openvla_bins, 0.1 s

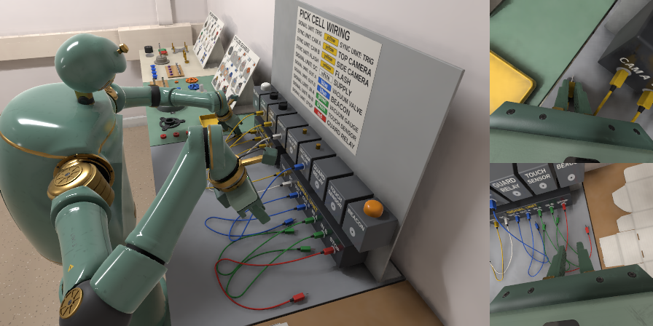R 34 104 686, 48 62 62, 29 56 -78, 22. L -30 -131 1417, 38 51 77, 65 44 -62, 12. Camera 742, 0 -81 -58

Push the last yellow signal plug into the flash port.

128 128 128 128 128 128 50 123 126 122 128 128 128 0
